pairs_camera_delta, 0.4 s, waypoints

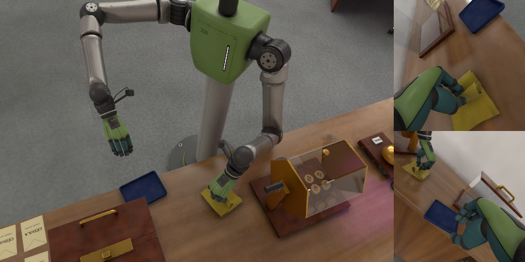R -268 63 1083, 5 73 68, 51 56 -65, 28, tips 15 25 124, 21 69 125, 4 69 125, -13 68 122, -28 71 109. L 87 241 1118, 11 55 83, 81 -53 25, 1, tips 15 -36 124, 21 -51 126, 5 -53 127, -13 -48 122, -28 -49 109. Camera 1094, 6 -56 -82

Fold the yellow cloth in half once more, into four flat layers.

R: position x=+1 y=+0 z=+0 rotation rx=-0.2 ry=+0.0 rz=-0.1 grip=+1 thumb thumb_x=+0 thumb_y=-1 thumb_z=+0 index index_x=+0 index_y=+1 index_z=+0 middle middle_x=+0 middle_y=+0 middle_z=+0 ring ring_x=+0 ring_y=+0 ring_z=+0 little little_x=+1 little_y=+1 little_z=+0 | L: position x=+2 y=+1 z=+4 rotation rx=+0.0 ry=+0.1 rz=+0.0 grip=-1 thumb thumb_x=+6 thumb_y=-42 thumb_z=-24 index index_x=-4 index_y=+27 index_z=-15 middle middle_x=+0 middle_y=+17 middle_z=-9 ring ring_x=+0 ring_y=+1 ring_z=-1 little little_x=+0 little_y=-1 little_z=+0
